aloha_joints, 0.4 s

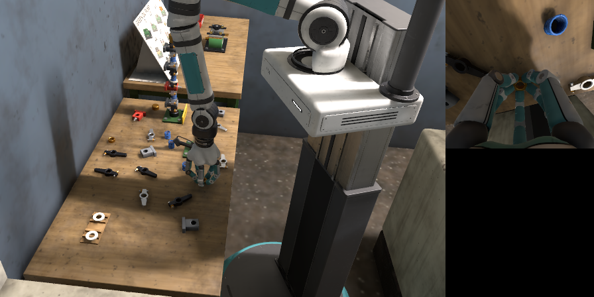R joints 28 69 124 0 -14 158, 314 -133 32, 0 0 -100, -99 10 0, 21, tips 0 -17 147, 18 -5 146, 11 15 147, -11 15 147, -17 -6 147. Torso joints 911. Base. Camera 596 873 937, -26 -76 -60, -96 28 6
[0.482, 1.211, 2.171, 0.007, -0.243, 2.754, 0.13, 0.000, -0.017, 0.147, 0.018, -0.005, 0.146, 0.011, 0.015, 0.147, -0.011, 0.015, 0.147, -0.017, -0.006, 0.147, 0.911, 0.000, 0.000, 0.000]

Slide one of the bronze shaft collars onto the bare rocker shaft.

[0.509, 0.925, 2.285, 0.016, -0.071, 2.718, 0.04, 0.000, -0.009, 0.142, 0.009, -0.003, 0.141, 0.003, 0.006, 0.141, -0.004, 0.006, 0.142, -0.007, -0.002, 0.142, 0.911, 0.000, 0.000, 0.000]
